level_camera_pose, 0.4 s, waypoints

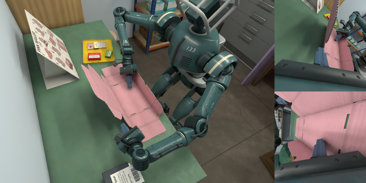R 12 805 666, 13 61 -78, -64 65 40, 0. L -11 739 368, -33 43 84, 76 -40 51, 0. Base. Camera 823, 6 79 61, 100 -7 0
R503701417513561422436565540000 L497685342467543584576460551000 B500500500

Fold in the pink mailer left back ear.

R503702417513562423436565541000 L499694344467559574569461561000
